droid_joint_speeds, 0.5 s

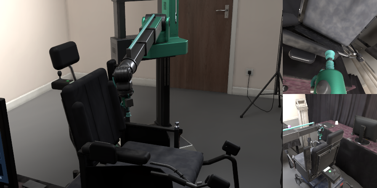R joints 35 84 231 247 6 -83 -35, 846 -529 841, 7 7 -99, 0 100 8, 40. Torso joints 630. Camera 2215 -1061 1449, -87 38 -33, 41 91 -2

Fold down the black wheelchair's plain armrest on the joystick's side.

[0.17, 0.10, -0.088, -0.089, 0.18, -0.10, -0.17, 0.00, 0.000]
